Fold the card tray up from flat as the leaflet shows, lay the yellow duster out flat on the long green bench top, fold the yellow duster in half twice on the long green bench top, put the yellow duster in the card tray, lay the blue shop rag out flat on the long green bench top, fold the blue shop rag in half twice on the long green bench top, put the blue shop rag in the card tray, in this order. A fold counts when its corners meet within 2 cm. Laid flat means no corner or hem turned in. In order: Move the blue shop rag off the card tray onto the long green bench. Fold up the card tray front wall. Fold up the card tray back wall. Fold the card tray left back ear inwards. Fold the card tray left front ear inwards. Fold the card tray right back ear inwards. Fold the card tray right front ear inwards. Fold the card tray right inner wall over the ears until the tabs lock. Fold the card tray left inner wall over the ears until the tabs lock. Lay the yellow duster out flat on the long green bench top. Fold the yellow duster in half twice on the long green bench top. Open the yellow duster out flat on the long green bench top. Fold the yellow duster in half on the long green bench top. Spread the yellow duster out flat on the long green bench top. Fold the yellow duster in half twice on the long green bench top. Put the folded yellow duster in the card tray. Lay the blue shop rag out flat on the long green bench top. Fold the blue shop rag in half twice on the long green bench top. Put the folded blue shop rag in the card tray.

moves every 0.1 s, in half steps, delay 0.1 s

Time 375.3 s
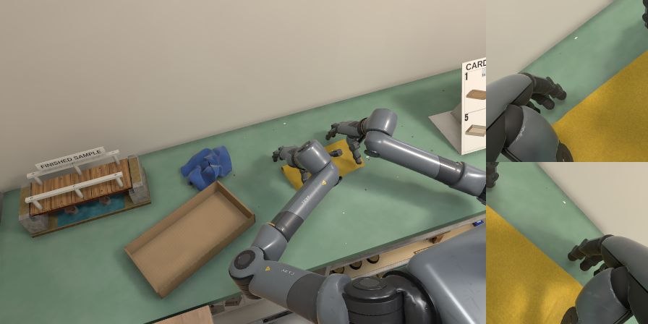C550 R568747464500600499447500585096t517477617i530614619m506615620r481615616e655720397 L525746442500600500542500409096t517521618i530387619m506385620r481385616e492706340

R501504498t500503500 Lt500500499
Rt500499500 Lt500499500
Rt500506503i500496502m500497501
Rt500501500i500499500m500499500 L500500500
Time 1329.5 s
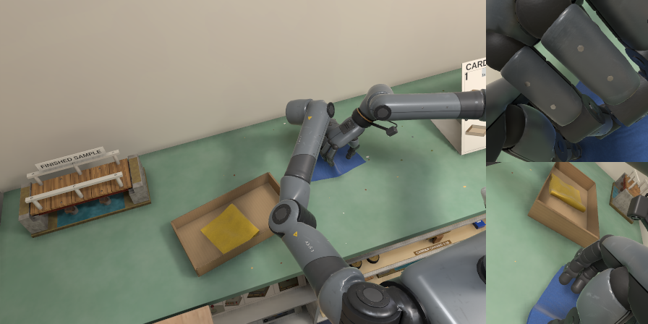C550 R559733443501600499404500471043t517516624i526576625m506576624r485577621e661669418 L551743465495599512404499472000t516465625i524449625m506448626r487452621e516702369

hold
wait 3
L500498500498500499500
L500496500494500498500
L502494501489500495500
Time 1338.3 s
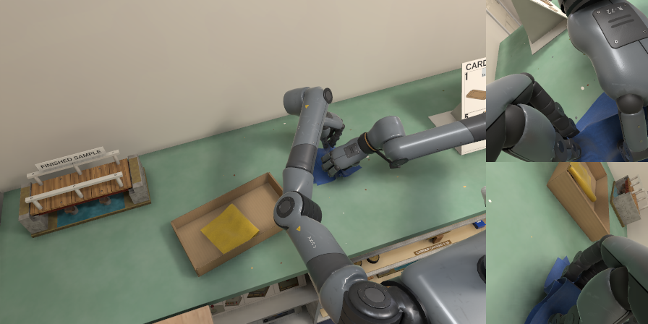C550 R559745442490594533405500470030t517523623i526570625m506571625r485570621e669671416 L553735460501600495404500472000t516465625i524450625m506448626r487452621e519697371

hold
R500500500
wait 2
R499500502496502498500 L497502501
R498502504491502496500 L498506504
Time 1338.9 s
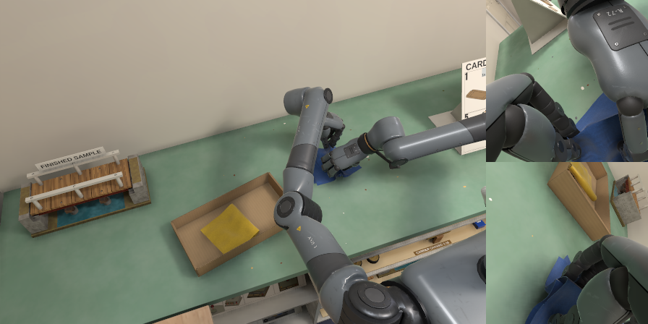C550 R559745442490594533405500470030t517523623i526570625m506571625r485570621e669671416 L553735460501600495404500472000t516465625i524450625m506448626r487452621e519697371

R498504506487500495500e481486505 L497512507502502501500
R497506507484500496500 L496514509
R496504509484500496500 L496514509
R497504507483500495500 L499514508502500501500
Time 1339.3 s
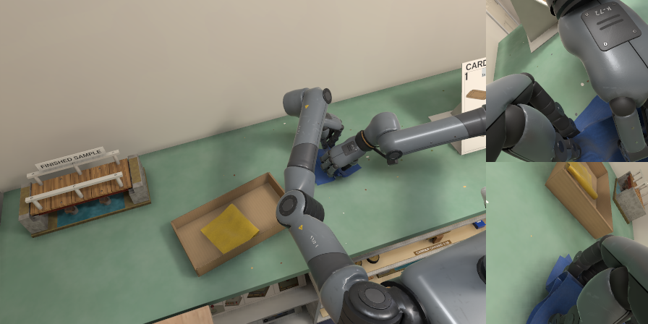C550 R558747443493597524404500471030t517523623i526570625m506571625r485570621e666670417 L553737461501600495404500473000t516465625i524450625m506448626r487452621e521697372

R498504506485500494500 L499514508
R498504506487500495500 L496512509
R498502504488500497500e488502504 L497510507
R499502502492500499500 L498506504
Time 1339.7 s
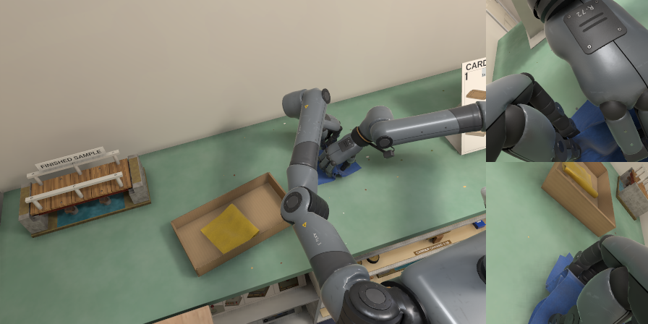C550 R558748444497599513404501471030t517523623i526570625m506571625r485570621e662672418 L552740463501600496404500473000t516465625i524450625m506448626r487452621e523695374

L499504502
hold
R500498500500500500500
hold
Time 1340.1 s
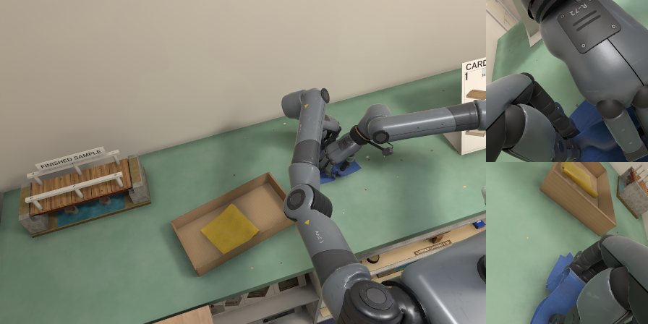C550 R558748444497600509404500471030t517523623i526570625m506571625r485570621e661672418 L552741464501600496404500473000t516465625i524450625m506448626r487452621e525694374

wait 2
R500500500
R500506500
R500512500
R500514500
R500512500
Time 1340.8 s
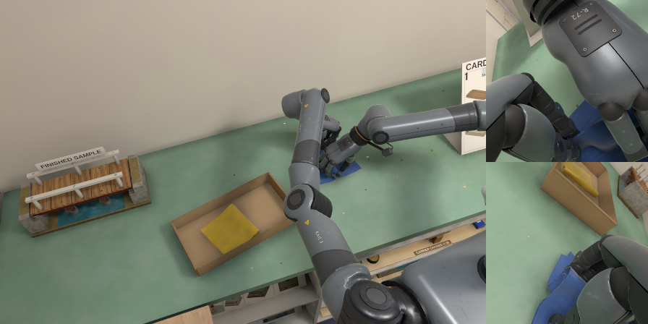C550 R558749444497600509404500471030t517523623i526570625m506571625r485570621e661672418 L552741464501600496404500473000t516465625i524450625m506448626r487452621e525694374

hold
hold
Ri500501500
hold
hold
Rt500501500i500502501
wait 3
R502508501
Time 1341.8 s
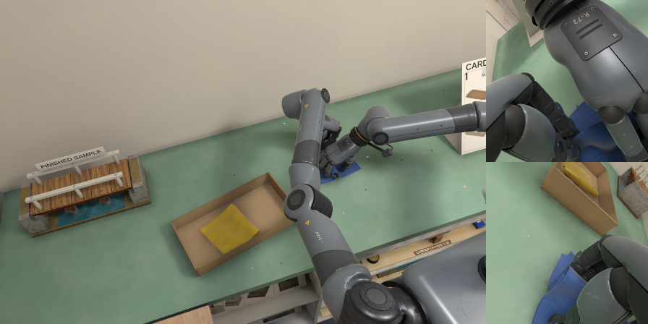C550 R558750444496599509404499470029t517524623i526569625m506571625r485570621e660673419 L552741464501600496404500473000t516465625i524450625m506448626r487452621e525694374

hold
Ri500502501
Ri500503501
hold
Ri500503500
hold
hold
Rt500499500
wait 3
R501506498500500500500
hold
R502506501499500502500
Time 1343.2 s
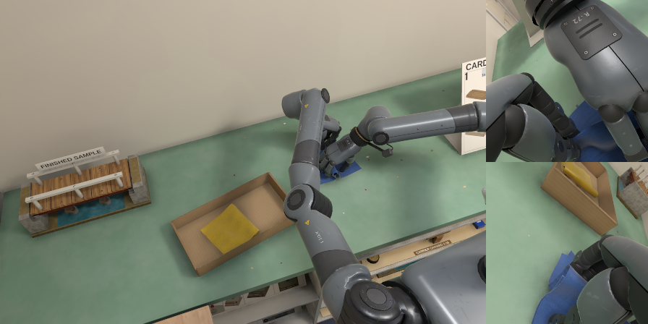C550 R558750444496599509404499470030t517523623i526570624m506571625r485570621e661673418 L552741464501600496404500473000t516465625i524450625m506448626r487452621e525694374

hold
R500508500
Ri500502501
Rt500500501
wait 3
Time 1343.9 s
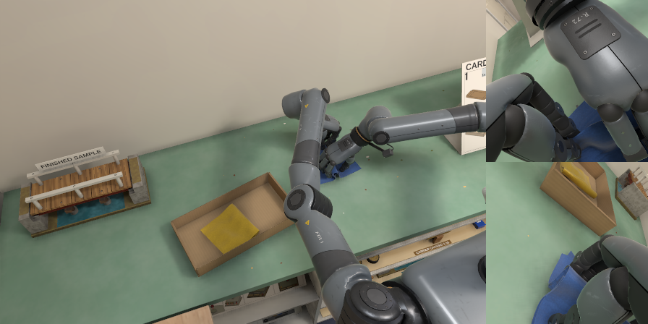C550 R558750444495599509404498470030t517524624i526571625m506571625r485570621e661673418 L552741464501600496404500473000t516465625i524450625m506448626r487452621e525694374

Ri500501500
hold
Rt500497500i500503500m500502500r500502500
R501508498t500490500i501510500m500507500r499508500
R503506499498500499500t500483499i502517499m500513500r499513500
R502506501t500476499i502523499m500516500r499514500
Rt501474497i502524497m500515499r499515500
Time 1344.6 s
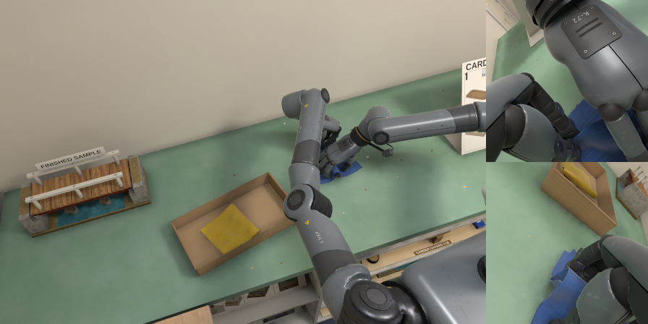C550 R558750444495600509404498470051t516514624i527582625m506580625r484580621e661673418 L552741464501600496404500473000t516465625i524450625m506448626r487452621e525694374

R501506498t501478497i502518497m500510500
Rt501486497i500503500
R501504498t501493499i499493502
Rt501494499i499488503m500498500r500496500
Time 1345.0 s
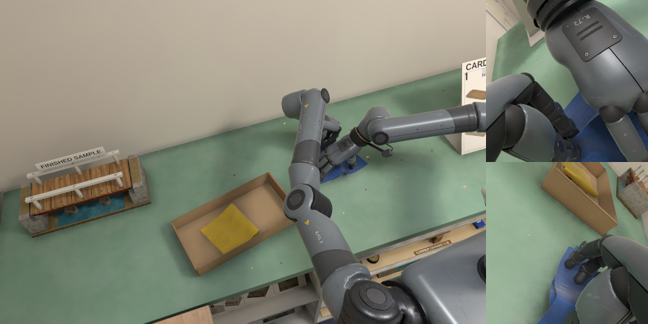C550 R558750444496600509404498470090t517489621i529601623m506592625r483592621e661673418 L552741464501600496404500473000t516465625i524450625m506448626r487452621e525694374

R500504500t500504502i499488502m500496500r501494500
R502506501t500511503i499487501m500494500
Rt500513503 L500500500
Rt500512503i499485500m500492500r500497500
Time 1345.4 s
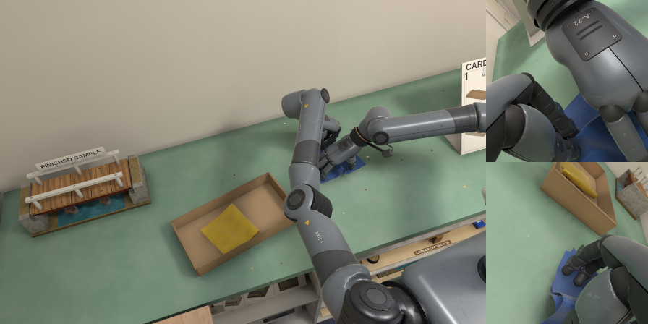C550 R558750444495599509404497471079t517493623i527590625m506587625r484586621e661674418 L552741464501600496404500473000t516465625i524450625m506448626r487452621e525694374

Rt500512503i499487499m500491499r501492500
Rt500507502i499491499r501490500
R500508500t500504501m500495500r501491500
Rt501502500r501494500
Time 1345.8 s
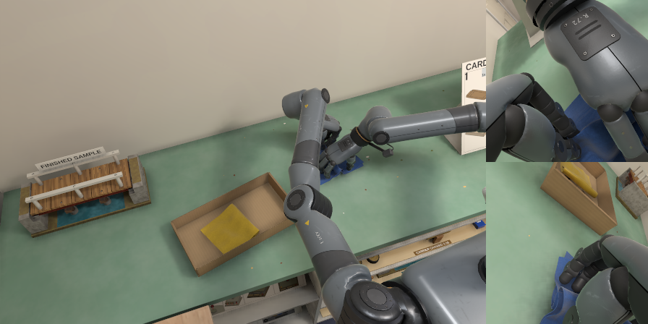C550 R558750444496600509404499471061t516499625i526577624m506578624r485578621e661673418 L552741464501600496404500473000t516465625i524450625m506448626r487452621e525694374

R500506500t501500500i500501501
Rr500498500
Rt501500500r500498500
hold
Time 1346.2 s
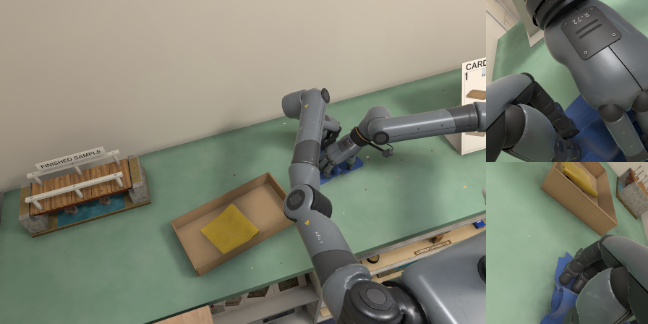C550 R558750444496600509404498470061t516499625i526576625m506576624r485573621e661673418 L552741464501600496404500473000t516465625i524450625m506448626r487452621e525694374

Rt500499499
hold
hold
Rt501500500i500501500m500499500r500499500
Rt501501500
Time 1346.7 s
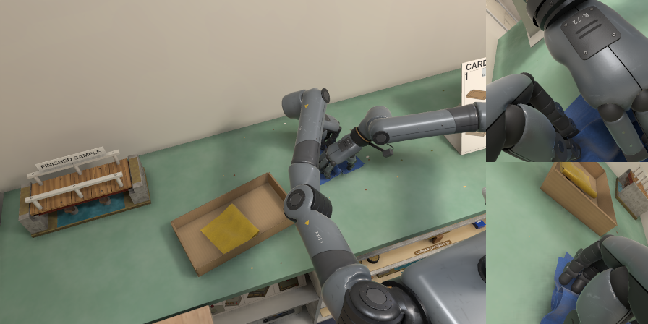C550 R558750444495600509404498470061t517498624i526576625m506576624r485571621e661673418 L552741464501600496404500473000t516465625i524450625m506448626r487452621e525694374

hold
Rm500499500r500499500
Rt500501500
Rr500499500
hold
Rt500501500i500499500m500499500r500499500
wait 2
Ri500501500m500501500r500501500
Rt500496499i501511501m500512501r499513502
Rt500489497i502526499m500523501r498527501
Rt500485497i503529498m500528500r497532499
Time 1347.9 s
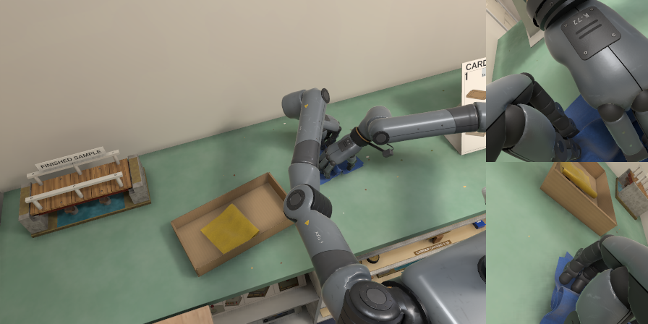C550 R558750444495600509404498471067t516497623i527580625m506580625r485577622e661673418 L552741464501600496404500473000t516465625i524450625m506448626r487452621e525694374

Ri503528495m500526497r498523498
Ri502519494m500519496r498517496
Rt501498499i501508497m500513496
Ri500499500
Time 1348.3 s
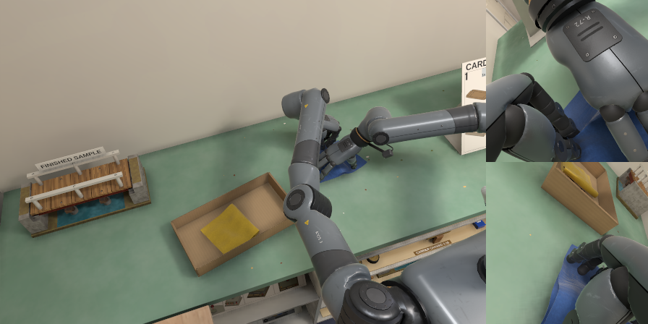C550 R558751444495600508404498471096t516483620i530614620m506611623r482607620e661674418 L552741464501600496404500473000t516465625i524450625m506448626r487452621e525694374

Rt501500499m500500501
Ri500497501m500497501
hold
hold
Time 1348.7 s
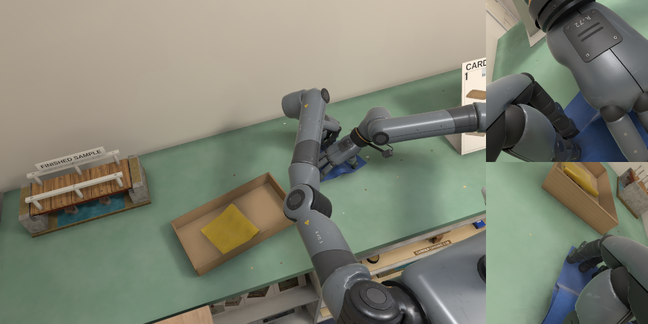C550 R558751444496600509404498470096t517483619i530610621m506612622r482611619e661674418 L552741464501600496404500473000t516465625i524450625m506448626r487452621e525694374

R500500500
R500502500i500499500r500498502
Rt500505501i500497501m500498500r501495502
R500502500t500509503i500495502m500497501
Rt500513503i500493502m500496501
R500504500t500511503i500494502
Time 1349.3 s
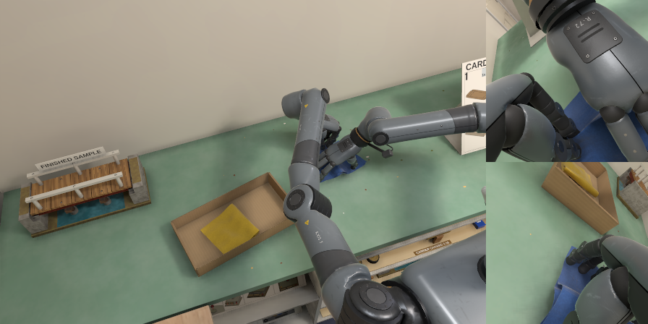C550 R558751444496600509404498471096t517486620i529608622m506610622r482607621e661674418 L552741464501600496404500473000t516465625i524450625m506448626r487452621e525694374

Rt500508502
R500504500t501506503i500497502m500496502r500495500
Rt501502502i500499502m500497502
Rm500497501r500495500
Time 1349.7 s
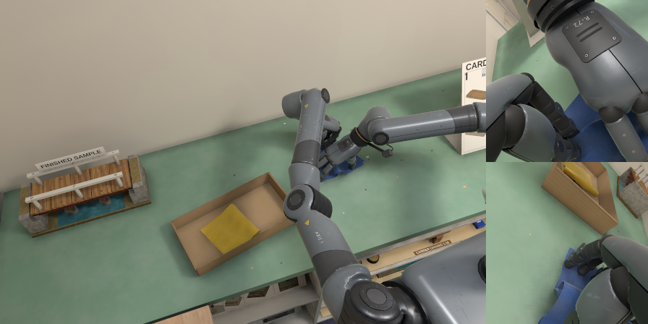C550 R558750444496600509404499471096t516493622i529603624m506607624r482605621e661673418 L552741464501600496404500473000t516465625i524450625m506448626r487452621e525694374

R501504498t500499500
Rt500502501i500497501m500496500r500496500
Rt500501500r500495500
R502506501i500499500
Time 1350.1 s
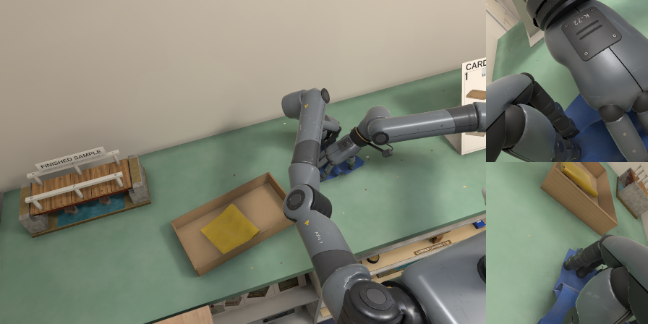C550 R558750444496600509404498470093t516493623i529601625m506603625r483599621e661673418 L552741464501600496404500473000t516465625i524450625m506448626r487452621e525694374

hold
Rt501500500
hold
hold
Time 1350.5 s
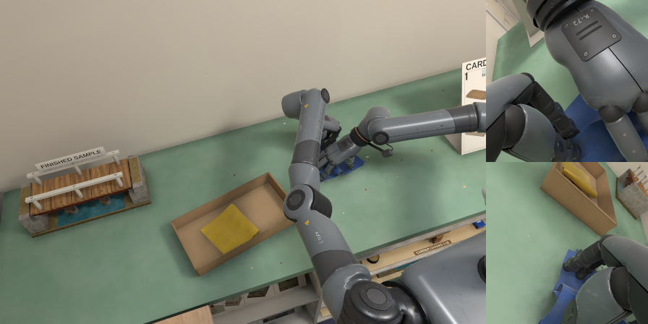C550 R558750444495600509404498470090t516493623i528599626m506601625r483596621e661674418 L552741464501600496404500473000t516465625i524450625m506448626r487452621e525694374

hold
R500496500
R503490499r500499500
R502486501m500499500
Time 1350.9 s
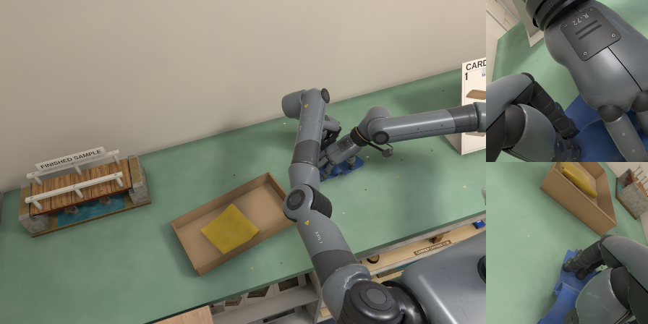C550 R558750444495600509404498470090t517493623i528597626m506601625r483595621e661674418 L552741464501600496404500473000t516465625i524450625m506448626r487452621e525694374

R500484500t500495499i501509498m500505500r499511500
R500488500t500490496i501513495m500511497r499516498
Rt500490496i501511496
Ri501509496m500506498
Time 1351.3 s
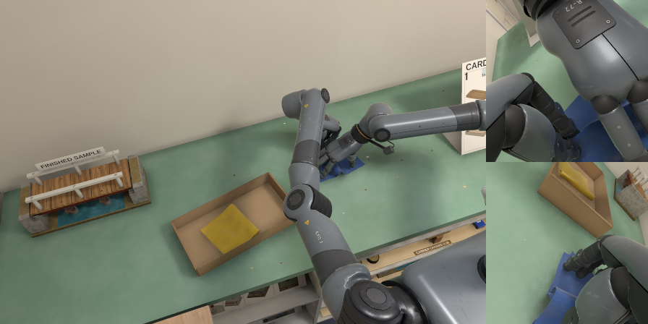C550 R558747444496600509404498470096t517488622i529601625m506605624r482604621e662672418 L552741464501600496404500473000t516465625i524450625m506448626r487452621e525694374

Ri501507497
Ri501507497
Ri501507497
hold
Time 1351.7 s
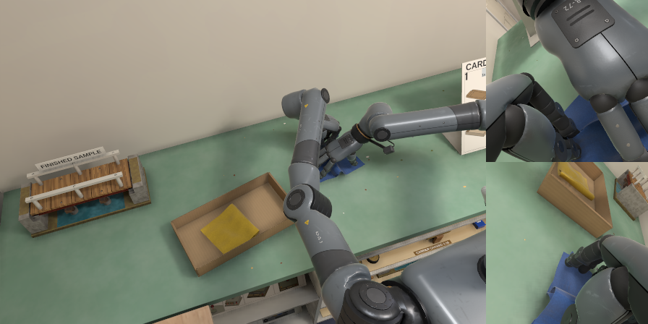C550 R558747444496600509404498470096t517482619i529607623m506611622r482611619e662672418 L552741464501600496404500473000t516465625i524450625m506448626r487452621e525694374

hold
Rt500500499
Rt500505502i499492503m500496502r500497502
R502496501502500501500t500510504i499487503m500490502r501491502
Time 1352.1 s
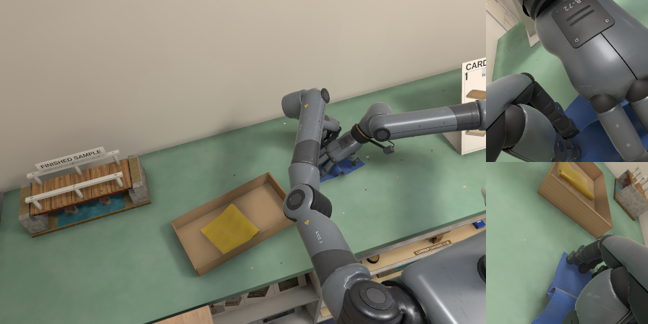C550 R558747444496600509404498471096t517483619i530610622m506611622r482611619e662672418 L552741464501600496404500473000t516465625i524450625m506448626r487452621e525694374

R503494503t500510504i499486502m500488502r501489502
R502494505t500508503i499489500m500489501r501490501
R502496505503500499500t500506501m500489500r501489500
R504496506t500505500i499493499m500488500r501488500
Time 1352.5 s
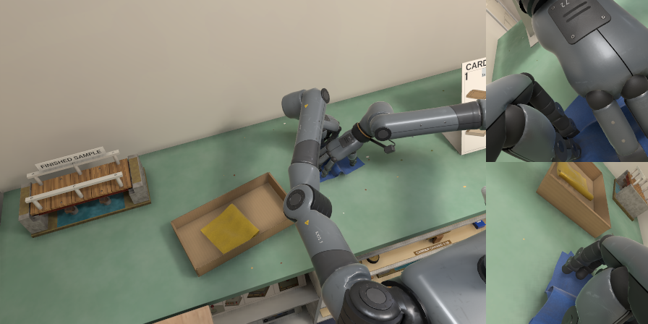C550 R558746445495599509404498470087t517492623i528593626m506599625r483600621e662672418 L552741464501600496404500473000t516465625i524450625m506448626r487452621e525694374

R502496505502500501500t500507500i499489500m500488500r501488500
Rt500510500i499489500m500488500r501488500
Rt500511500i500496500m500490500r501489500
Rt500511500i500496500m500495500r500495500
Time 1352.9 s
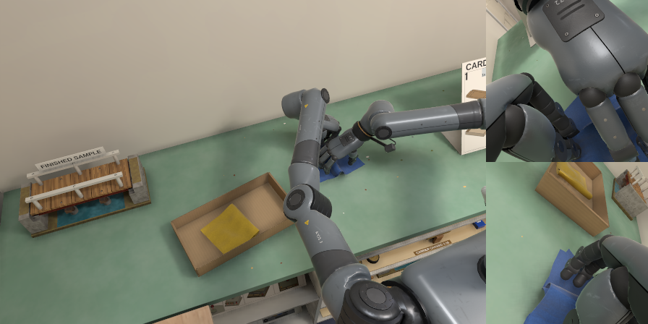C550 R559745446495599511404499470066t517501624i527582625m506585625r484585621e663672418 L552741464501600496404500473000t516465625i524450625m506448626r487452621e525694374

Rt500510500m500497500r500497500
Rt499500500
Rt500504500i500495500m500496500
Rt500502500i500499500m500499500r500499500
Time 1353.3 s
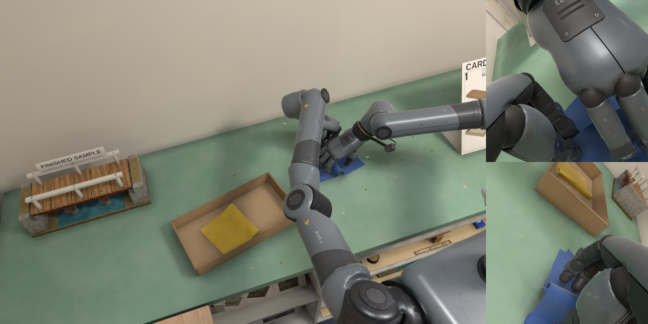C550 R559745446495599511404499470050t517512624i526579625m506579625r485579621e663672418 L552741464501600496404500473000t516465625i524450625m506448626r487452621e525694374

R500502500t500504500
R500508500t500503500
R501512498
R501514498
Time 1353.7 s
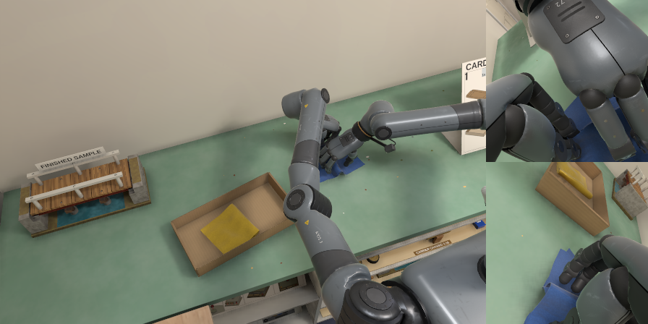C550 R559746446495599511404499470047t517514624i526577625m506578625r485578621e663672418 L552741464501600496404500473000t516465625i524450625m506448626r487452621e525694374

R500512500
hold
hold
hold
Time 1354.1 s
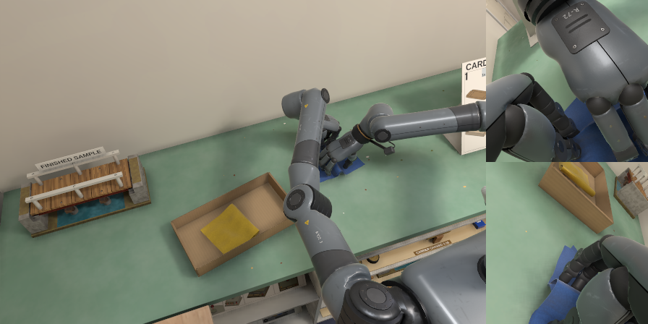C550 R559748446495599511404499471046t517515624i526578625m506578625r485578621e662673418 L552741464501600496404500473000t516465625i524450625m506448626r487452621e525694374

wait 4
R501502498
R501506498
R500508500
R500508500
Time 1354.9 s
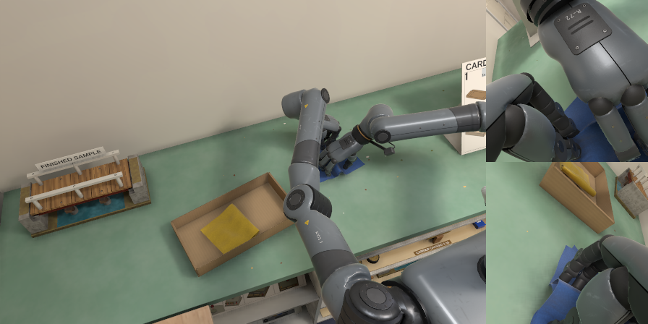C550 R559749446495599511404499470046t517515624i526578625m506578625r485578621e662673418 L552741464501600496404500473000t516465625i524450625m506448626r487452621e525694374

hold
R501504498
hold
R500504500
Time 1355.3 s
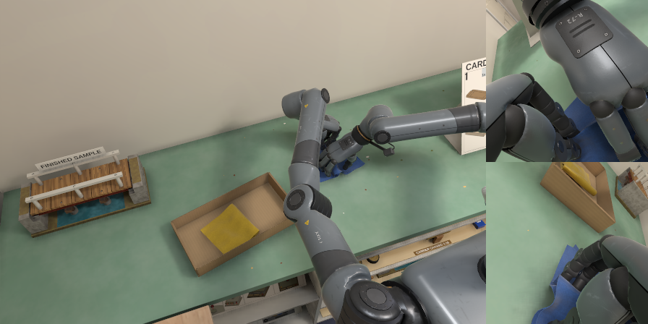C550 R559750446495599511404499471046t517515624i526578625m506578625r485578621e662674418 L552741464501600496404500473000t516465625i524450625m506448626r487452621e525694374

hold
Rt500500499
hold
hold
Ri500501500
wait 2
Rt500499500i500503499m500502500r500501500
Rt500492500i501509499m500508500r499507500
Rt500484500i502517499m500513500r499513500
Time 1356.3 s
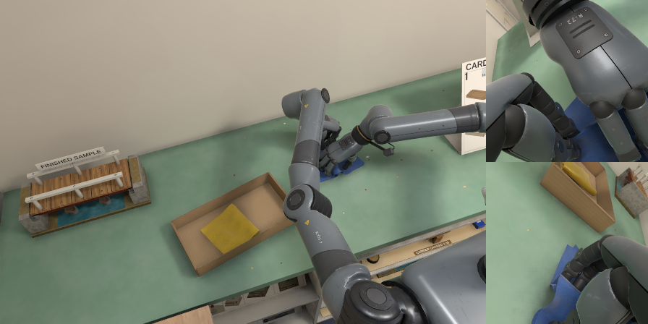C550 R559750446495599511404498470046t517515623i526578625m506578625r485579621e662674418 L552741464501600496404500473000t516465625i524450625m506448626r487452621e525694374

Rt500477500i502520500m500516500r499516500
Rt501474497i502516500m500518500r498517500
Rt501476494i501511500m500515500r499511500
Rt502484494r499508500
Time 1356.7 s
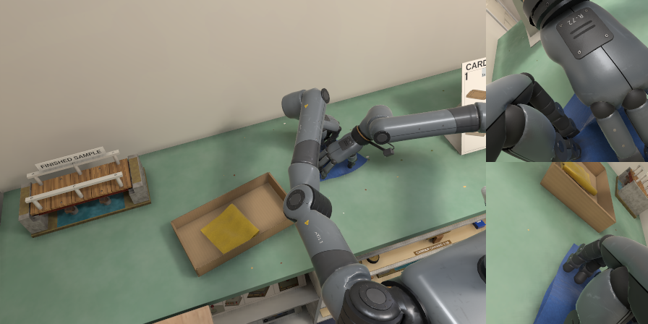C550 R559750446495599511404499470087t516494623i528599624m506595625r483596621e662674418 L552741464501600496404500473000t516465625i524450625m506448626r487452621e525694374

R500502500t500499500r500505500
Rt500507503
Rt499509504
hold
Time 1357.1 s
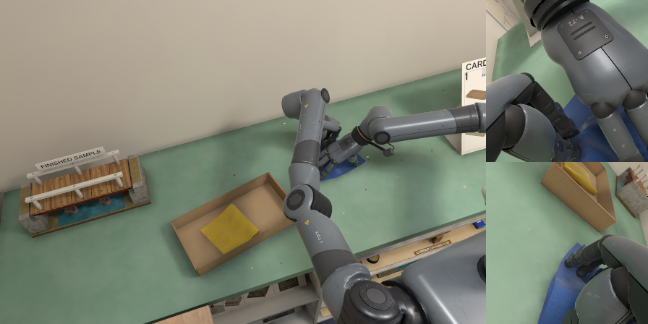C550 R559750446495599511404498470096t517483620i529605624m506605625r482604621e662674418 L552741464501600496404500473000t516465625i524450625m506448626r487452621e525694374

R500502500t500501500
Rt500506502i500496501m500498500r501494500
Rt500513503i499492502m500495500r501493500
Ri499491502m500494500r501493500
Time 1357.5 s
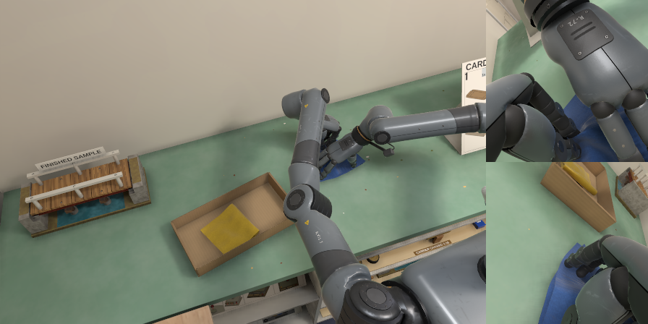C550 R559750446495599511404498470096t517487622i529604624m506604625r482604621e662674418 L552741464501600496404500473000t516465625i524450625m506448626r487452621e525694374

R500504500t500507502i500494501r500495500
Ri500496500m500497500r500495500
Rt501500500
R502504501t501499500i500499500
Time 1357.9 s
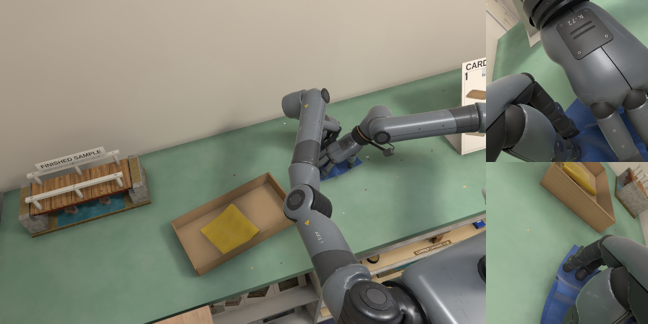C550 R559750446495599511404498471085t516497625i528597625m506598625r483595621e662674418 L552741464501600496404500473000t516465625i524450625m506448626r487452621e525694374

Rr500498500
hold
R500502500t500499500
hold
Rt500499500
Rt500499500
hold
Ri500501500
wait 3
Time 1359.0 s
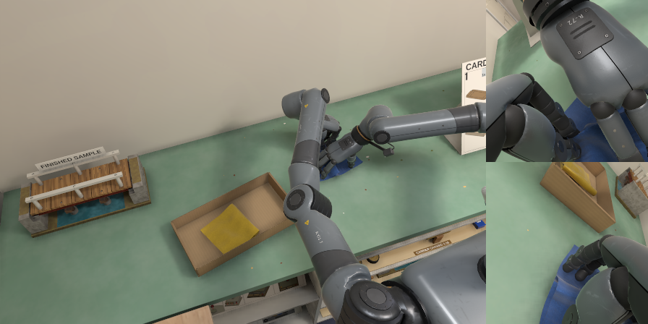C550 R559750446495599511404498470087t516494624i528598625m506598625r483592621e662674418 L552741464501600496404500473000t516465625i524450625m506448626r487452621e525694374

Rt500499500m500501500r500501500
Rt500493498i501506498m500507499r499509499
Rt500486494i501514494m500515496r498518497
Rt501484493i502516493m500517495r498519496
Rt501487494i501512495r499515495
Rt501495497
